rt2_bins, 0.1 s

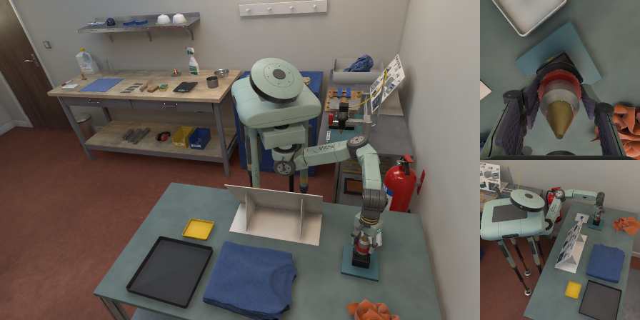R 730 170 965, -1 1 -100, 88 48 0, 54. Base. Camera 1417 -319 1977, -80 6 -59, 15 98 -11

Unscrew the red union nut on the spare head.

0 128 127 128 128 128 171 167 128 128 128
